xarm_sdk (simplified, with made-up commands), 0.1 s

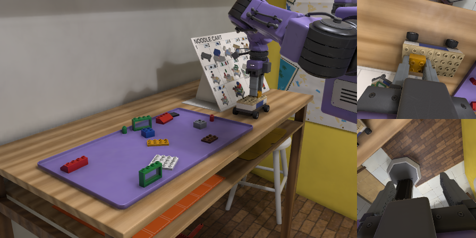R 399 -257 303, 0 0 -100, 0 -100 0, 94. L 566 -28 77, -1 0 -100, -40 91 0, 31. Camera -408 861 424, 82 -47 -34, -49 -87 0
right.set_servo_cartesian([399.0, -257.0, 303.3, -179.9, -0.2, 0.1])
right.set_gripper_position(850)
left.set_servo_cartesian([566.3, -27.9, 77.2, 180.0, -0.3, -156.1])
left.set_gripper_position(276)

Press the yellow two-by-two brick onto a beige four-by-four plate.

right.set_servo_cartesian([401.1, -257.1, 302.7, -179.9, -0.1, 0.1])
left.set_servo_cartesian([567.8, -27.7, 73.1, 179.7, -0.3, -156.2])
left.set_gripper_position(187)
